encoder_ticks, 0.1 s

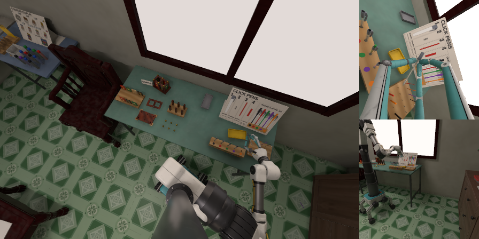R joints -8 40 -16 124 44 -44 51, 539 -171 990, 64 53 -55, 77 -50 40, 5, tips 0 -15 199, 5 3 199, -5 3 199. Torso joints 539. Base. Head 39 69. Camera 15 26 2038, 28 23 -93, 63 -78 0
1953,2502,1872,3462,2550,1547,2627,5,0,-15,199,5,3,199,-5,3,199,539,0,0,2048,2493,2830

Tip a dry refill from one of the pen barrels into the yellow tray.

2105,2500,1767,3424,2527,1406,2625,0,0,-9,198,-2,-2,196,1,-1,196,539,0,0,2048,2493,2830
